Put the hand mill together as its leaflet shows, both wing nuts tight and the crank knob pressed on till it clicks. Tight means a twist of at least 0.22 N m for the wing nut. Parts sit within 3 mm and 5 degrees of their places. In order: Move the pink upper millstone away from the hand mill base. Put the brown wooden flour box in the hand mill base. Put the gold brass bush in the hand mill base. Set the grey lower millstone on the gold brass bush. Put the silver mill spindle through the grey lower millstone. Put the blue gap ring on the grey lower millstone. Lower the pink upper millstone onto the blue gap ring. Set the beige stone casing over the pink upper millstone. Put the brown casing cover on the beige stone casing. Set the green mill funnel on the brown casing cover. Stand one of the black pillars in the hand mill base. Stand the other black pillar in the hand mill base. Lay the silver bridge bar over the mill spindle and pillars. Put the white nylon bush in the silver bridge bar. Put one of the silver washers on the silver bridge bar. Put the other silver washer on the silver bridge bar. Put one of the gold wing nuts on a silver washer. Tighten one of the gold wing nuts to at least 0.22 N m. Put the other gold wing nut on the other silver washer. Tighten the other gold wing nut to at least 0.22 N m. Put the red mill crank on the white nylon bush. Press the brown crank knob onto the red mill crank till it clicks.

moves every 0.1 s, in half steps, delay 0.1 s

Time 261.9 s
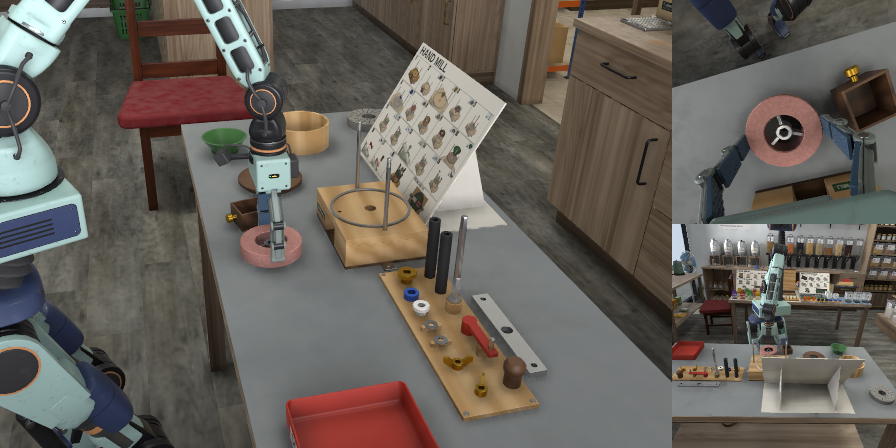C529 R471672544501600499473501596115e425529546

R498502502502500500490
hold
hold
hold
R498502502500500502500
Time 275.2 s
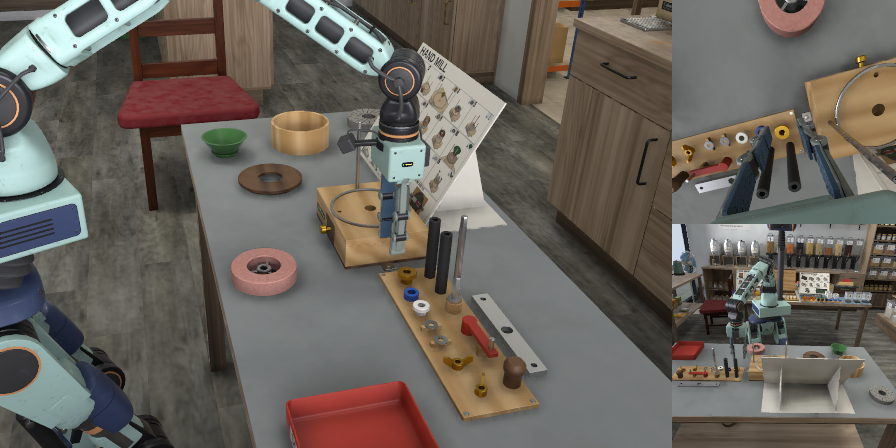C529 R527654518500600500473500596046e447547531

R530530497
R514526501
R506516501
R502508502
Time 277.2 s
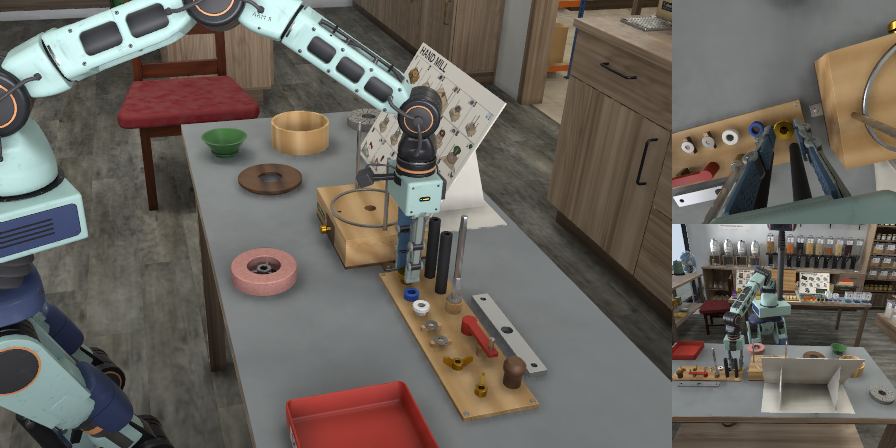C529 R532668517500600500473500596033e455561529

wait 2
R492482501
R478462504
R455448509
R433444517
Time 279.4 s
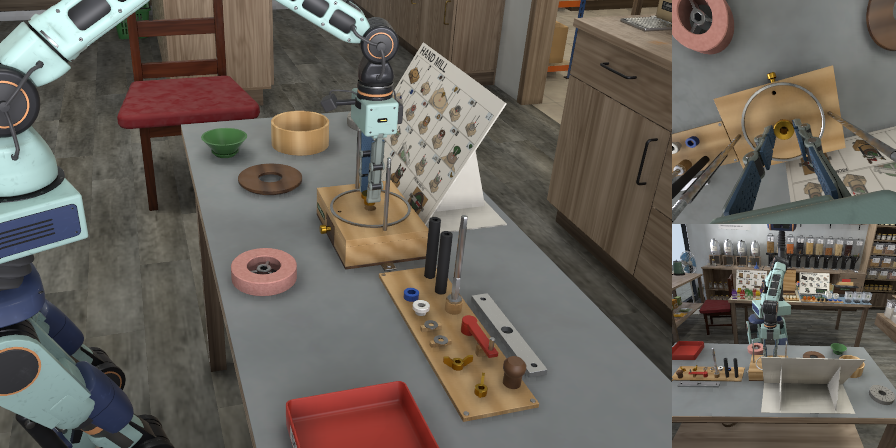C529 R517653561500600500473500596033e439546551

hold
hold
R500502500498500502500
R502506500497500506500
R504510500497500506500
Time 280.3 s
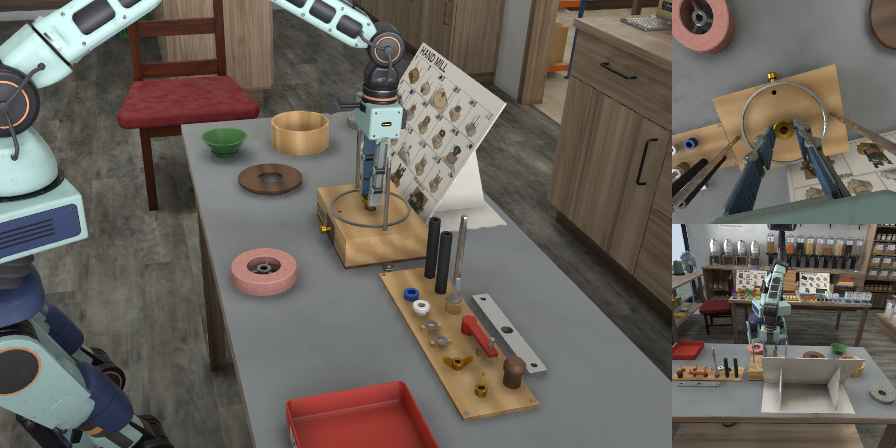C529 R518655561497600498473501596033e441550551

R500504500
R500506500
hold
R500506502
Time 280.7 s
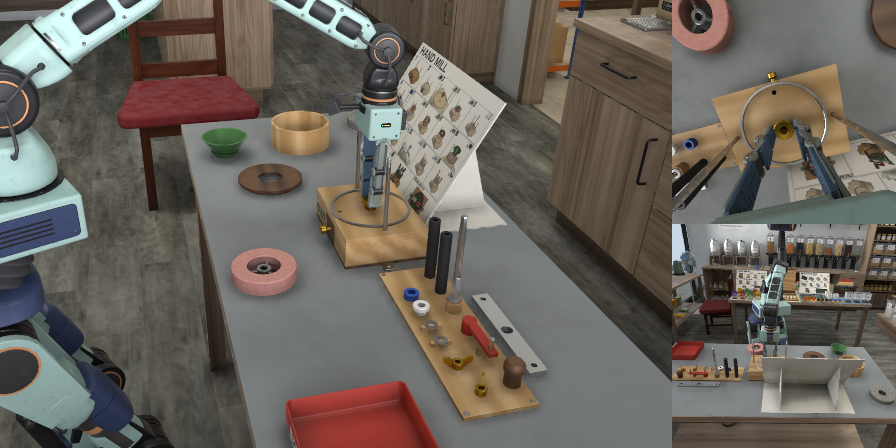C529 R518655561497600498473501596033e441550551

R500508502
R500510502
R498508500
R498506500
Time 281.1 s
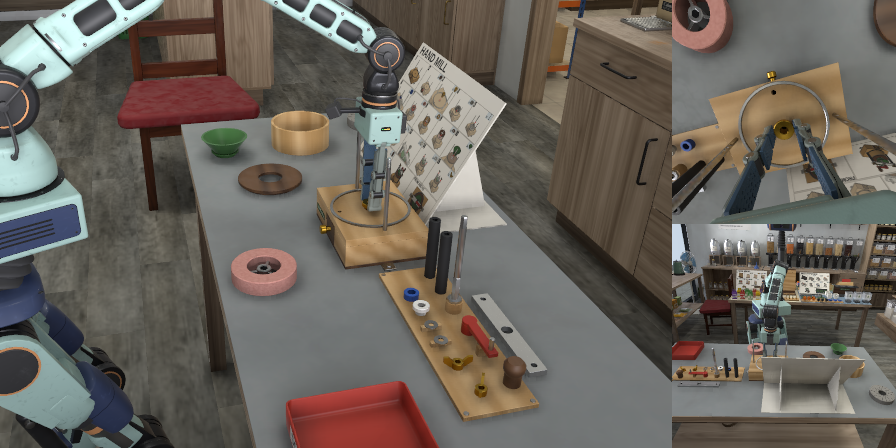C529 R518657561497600498473502596033e442551552

R500506502
hold
R500500500
hold
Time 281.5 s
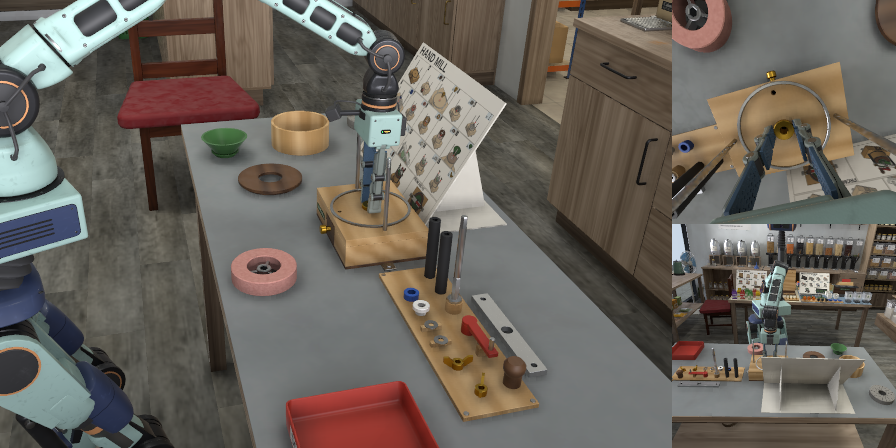C529 R518658561497600498473501596033e442552551

hold
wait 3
R500500502500500500515
R500500502500500502511
hold
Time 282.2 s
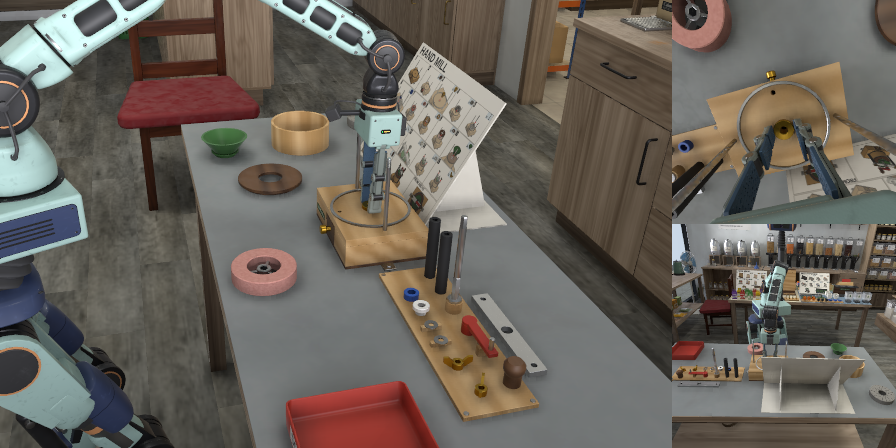C529 R518658561497600498473501596039e442552551

hold
hold
R500486500
R500466500
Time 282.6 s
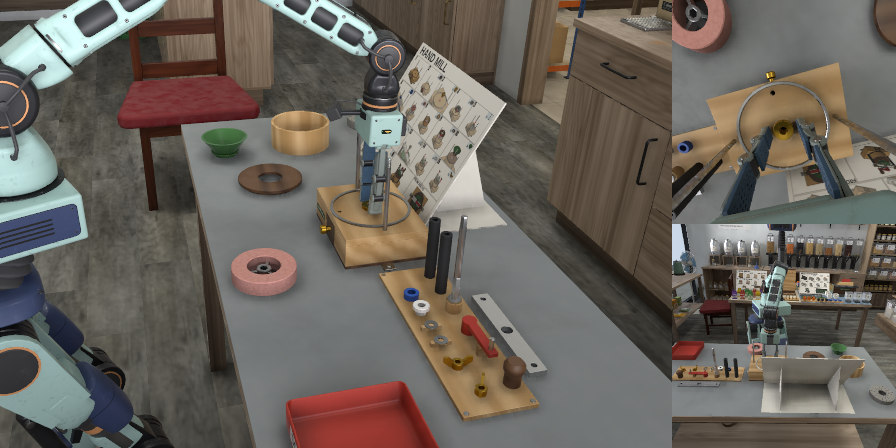C529 R518658561496600498473501596044e442552551

R500444500
R502426500
R502414500
R500406500
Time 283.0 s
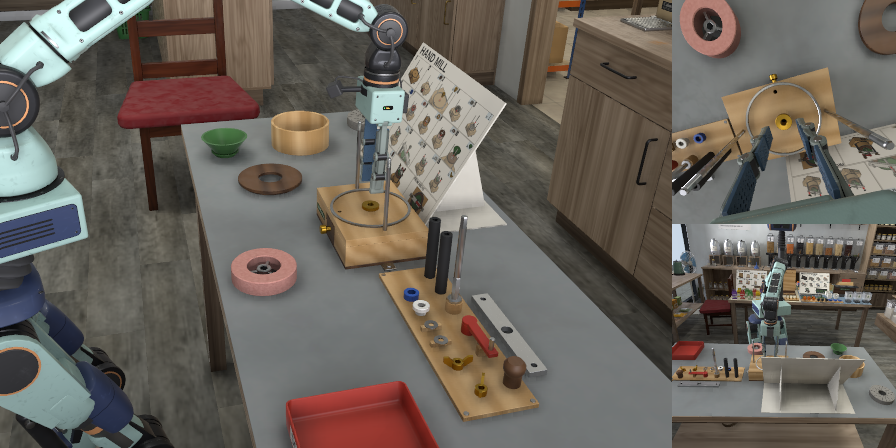C529 R518644561497600498473501596044e440547550

R498406500500500500500
R500410498
R500424498
R500442498
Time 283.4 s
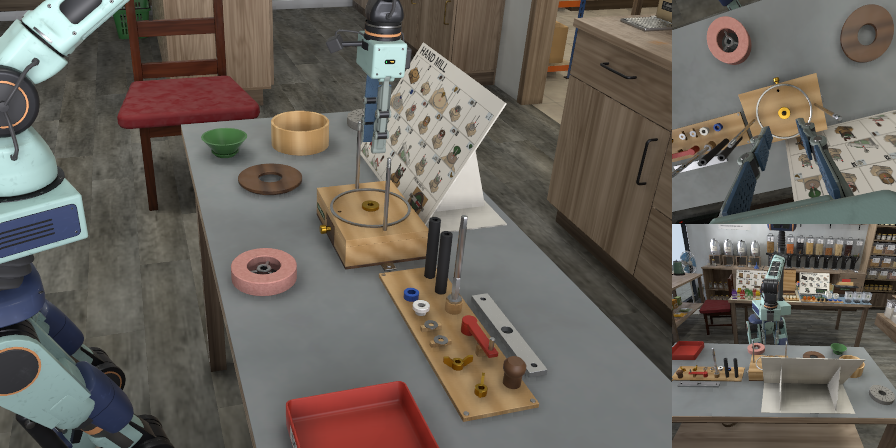C529 R518624561497600498473501596044e436540547

R500466500
R500486500
hold
hold
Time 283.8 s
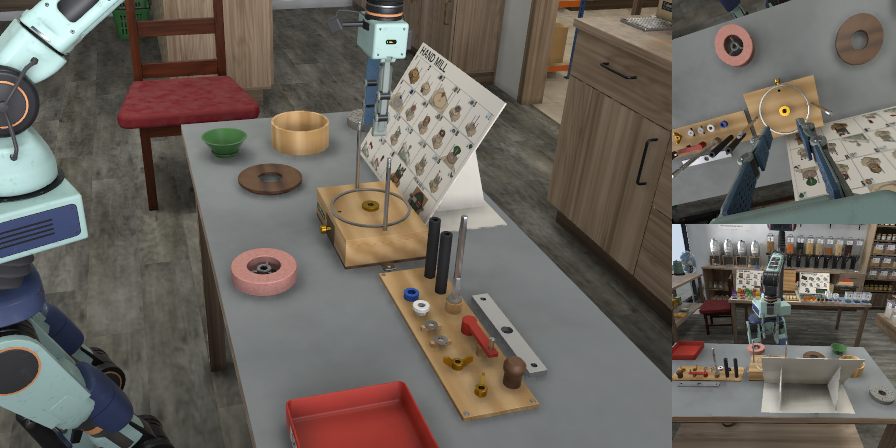C529 R518618561497600498473501596044e435538546

hold
B501502499
B502505498
B503508496
B504511495
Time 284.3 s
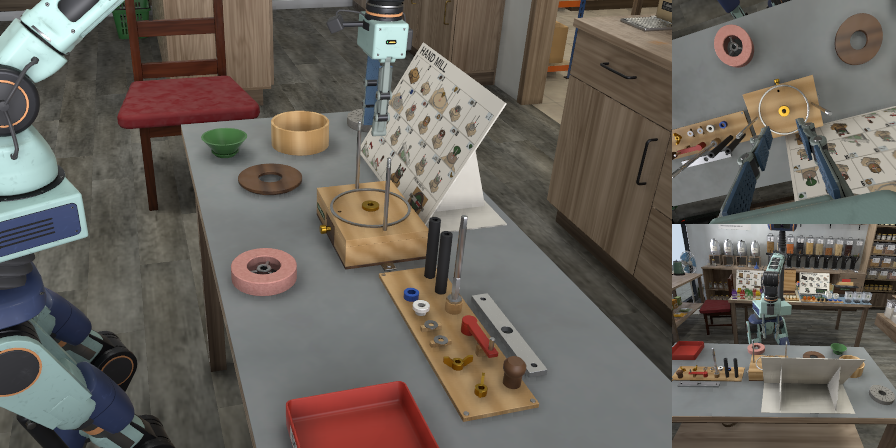C529 R517618562497600498473501596044e435538547

B506514494
B507516493
B508519491
B508521490
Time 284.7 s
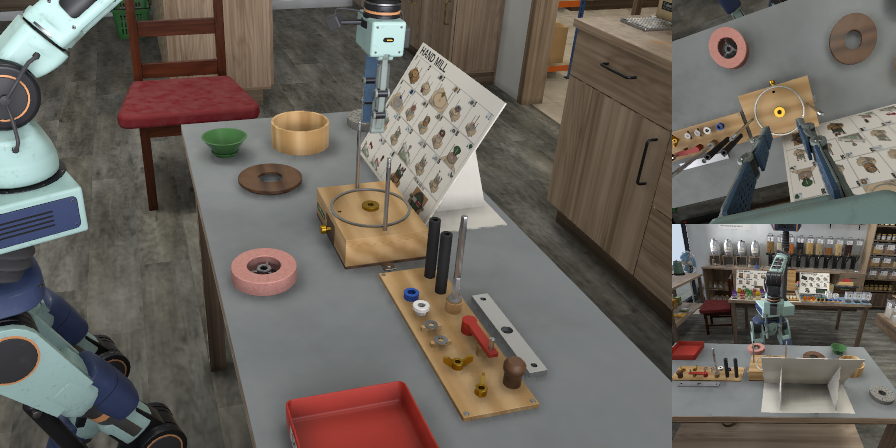C529 R517618565497600498475501597044e434538552

B510524489
B511527487
B512529486
B512531486
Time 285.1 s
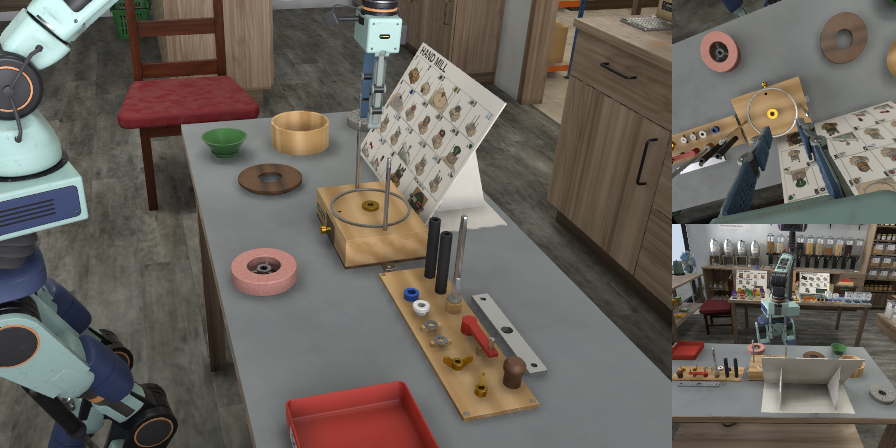C529 R516618571497600498478501598044e433538560

B513532485
B514534484
B515535484
B515537483
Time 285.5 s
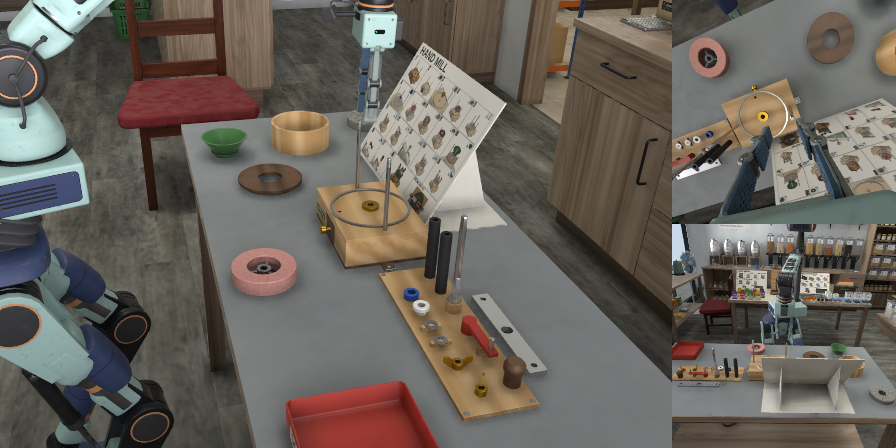C529 R515618579497600499483501599044e431538572

B516537483
B516538482
B516538482
B516540481
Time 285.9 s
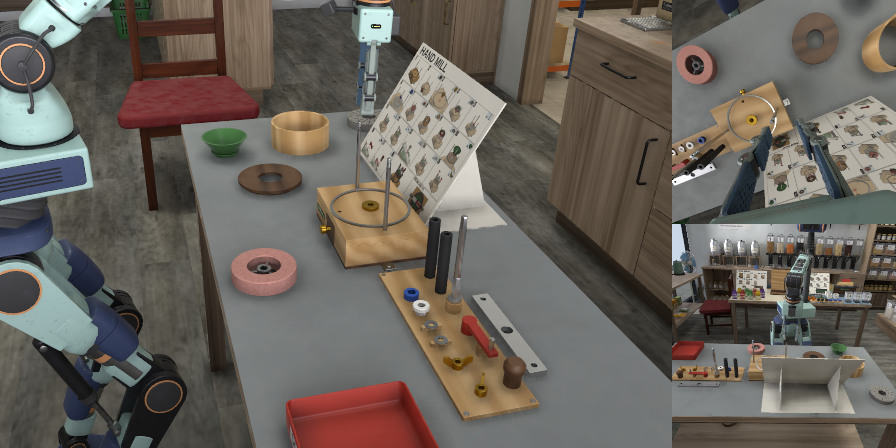C529 R514618588496600499488501599044e430538585

B516540481
B517540482
B517539482
B516538482
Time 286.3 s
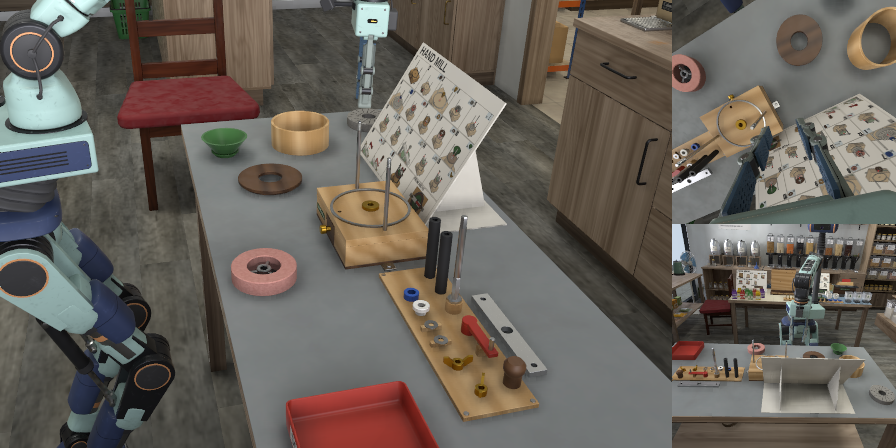C529 R513618598496600499494501600044e430538600

B515537482
B515537483
B515536484
B514534484
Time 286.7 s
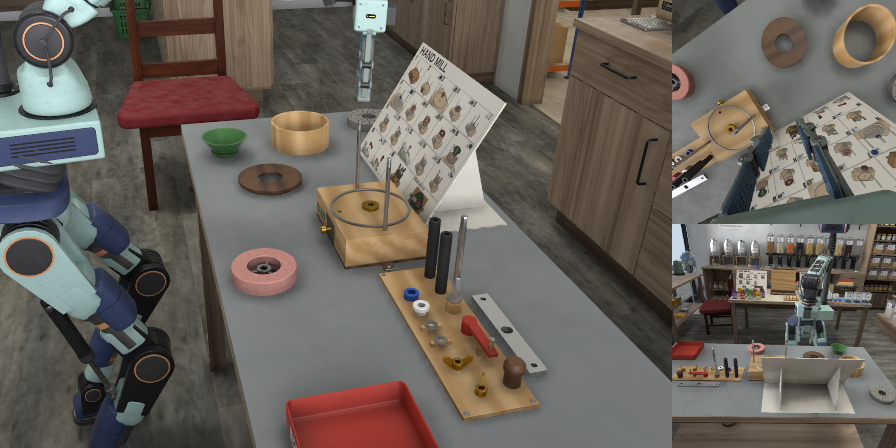C529 R514618607496600499499501600044e430538613

B514533484
B513531485
B512529487
B511527488
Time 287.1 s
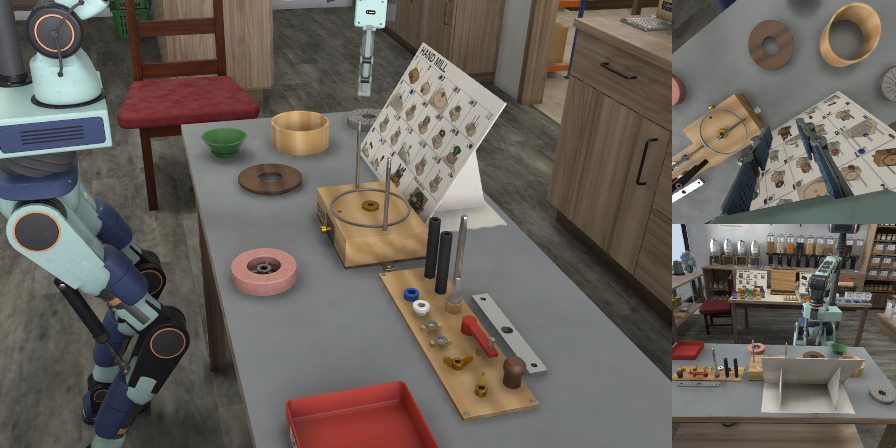C529 R514618616496600499504501600044e431538628

B510524489
B509522490
B508520491
B507517492
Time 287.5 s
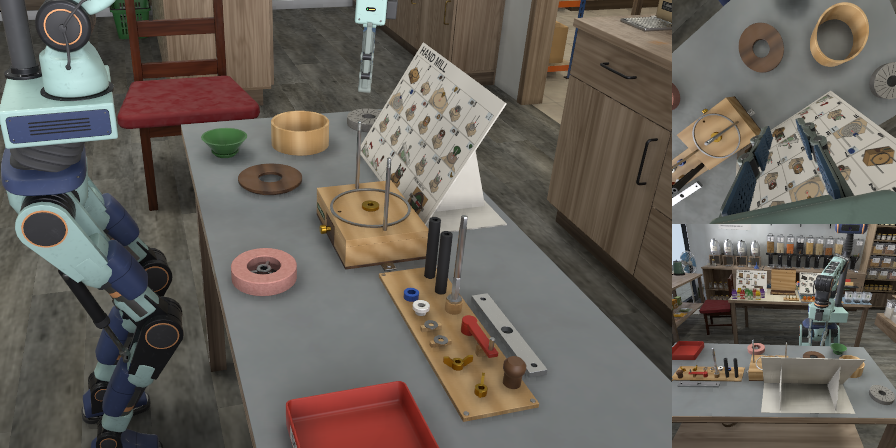C529 R515618621496600499507501600044e432538634

B506514493
B504511495
B503508496
B502505497
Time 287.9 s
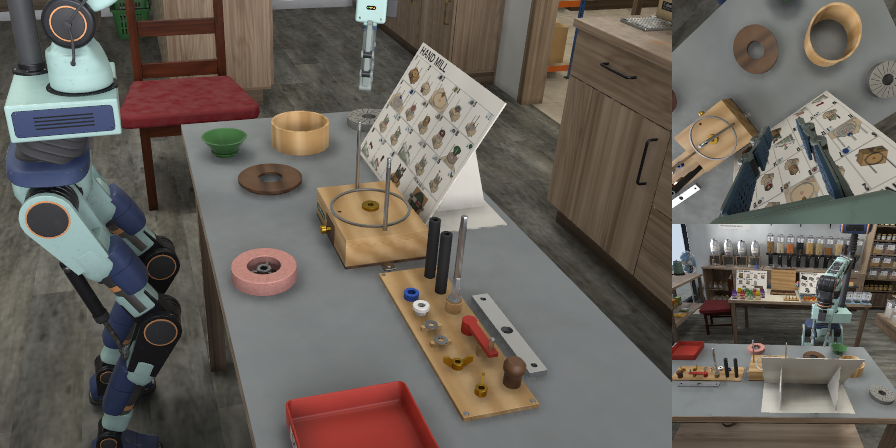C529 R515618624496600499509501600044e433538640

hold
hold
R501488506
R502478518500498498500
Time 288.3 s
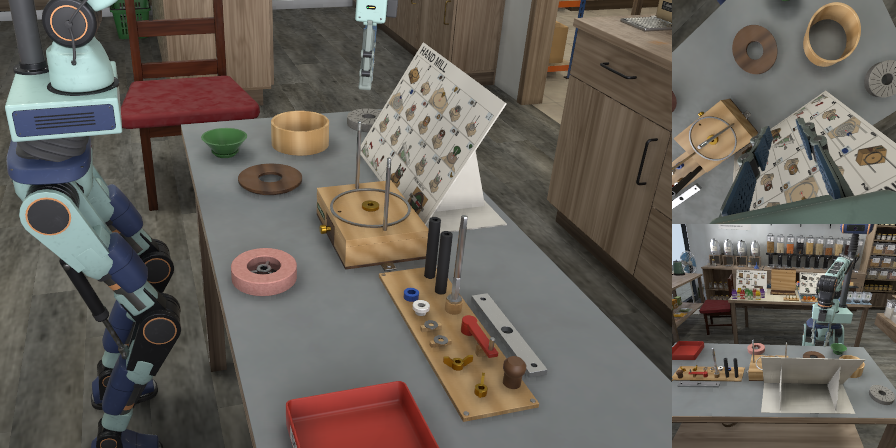C529 R515617625496600499509501600044e433538641

R504488540500494496500
R502506558500492496540
R504522578499490494540
R505532588499490492540
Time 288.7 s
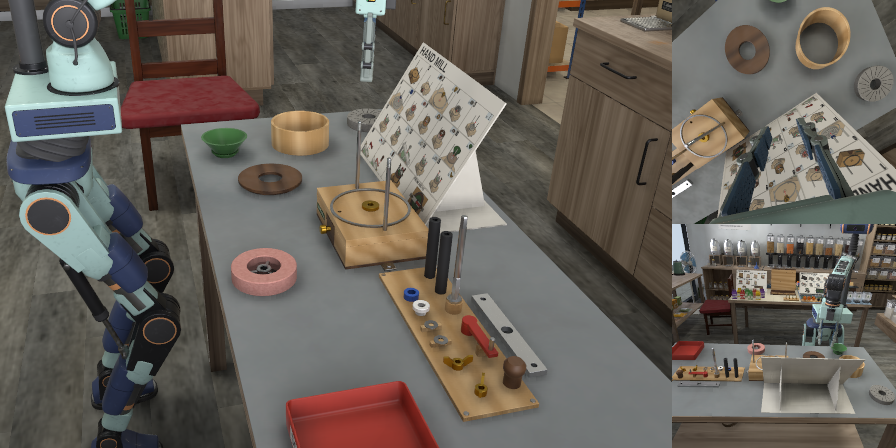C529 R516617634499600499505501600050e431537644

R506538596501488492540
R508544596501488492540
R508548596501488492540
R504550596501488492538
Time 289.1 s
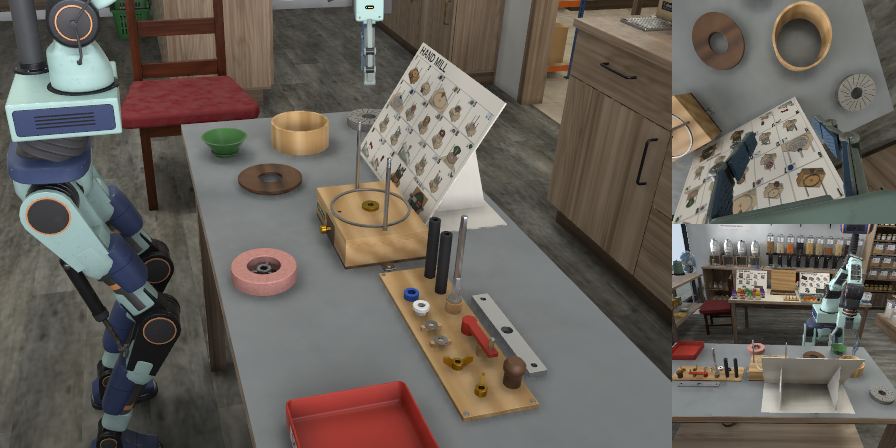C529 R518626654505600499496501600103e430537653

R504552596501488492500
R506552594501488492500
R507552590501488492500
R507554590503488490500
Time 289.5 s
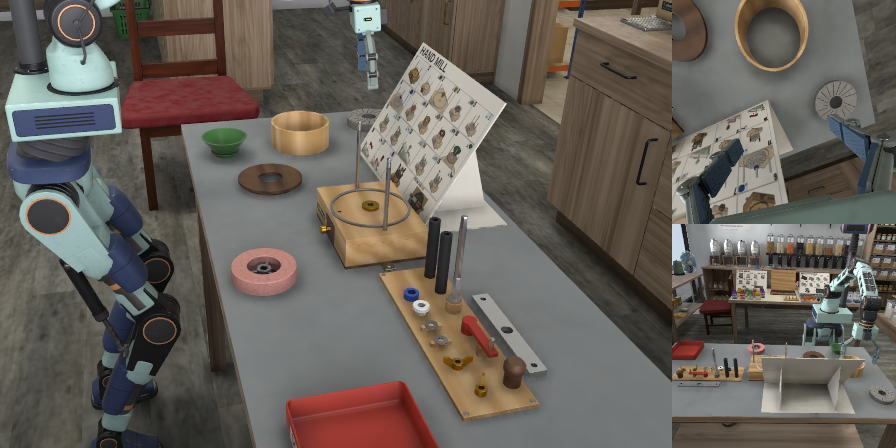C529 R519637675510599500487501599134e430541662

R507556590503488490500
R509558588503490492500
R509560588501490492500
R507560584501488492500
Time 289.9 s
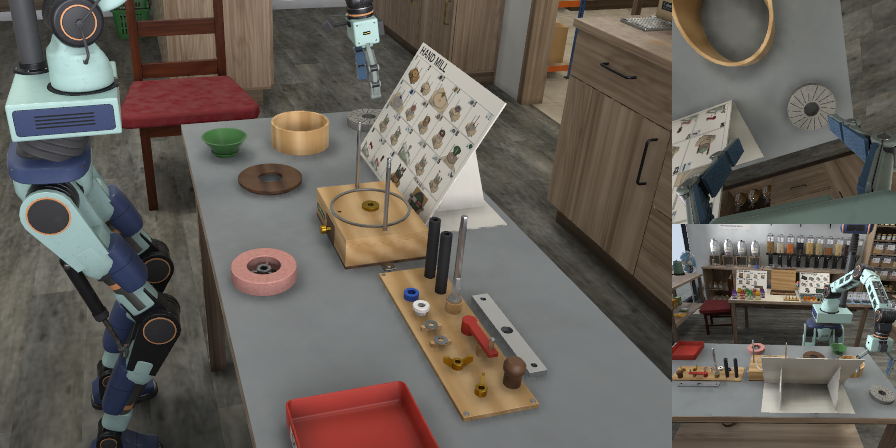C529 R521649694516599503479501598134e431549670

R504560572503490494500
R505556552504494496500
R503548530
R501536514502498498500
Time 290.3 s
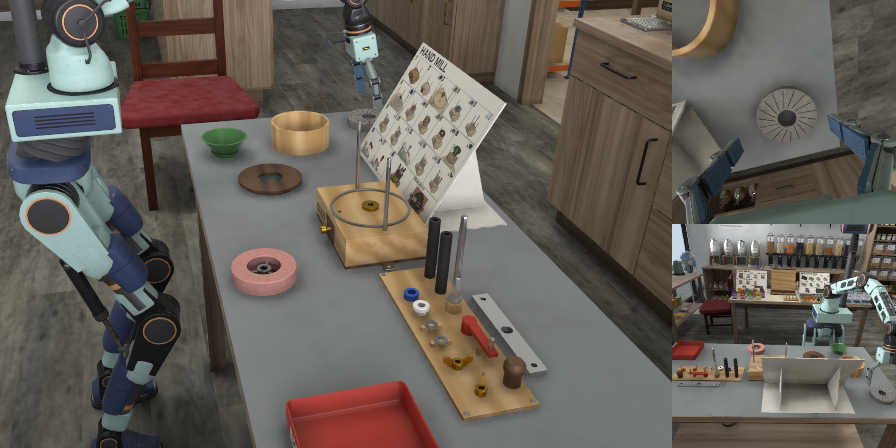C529 R522662708520598505473501596134e433560677

R500522504
R500514500
hold
hold
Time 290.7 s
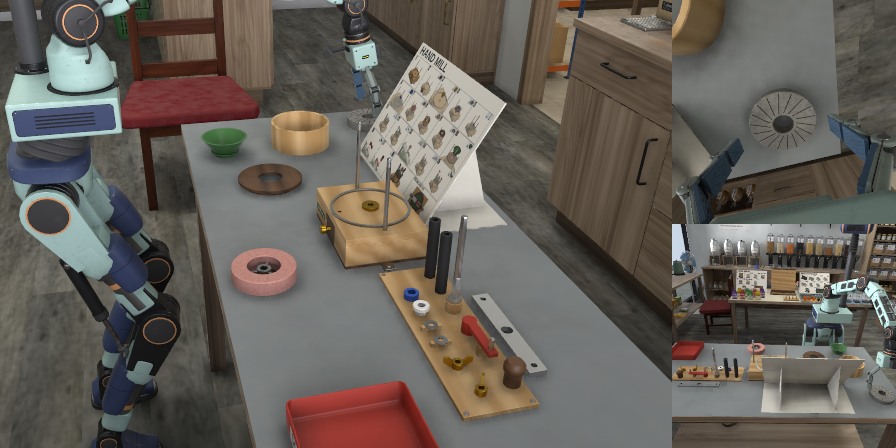C529 R522667709520598505473501596134e434563678

hold
R498518500
R498534500e501520512
R498540500e501522512
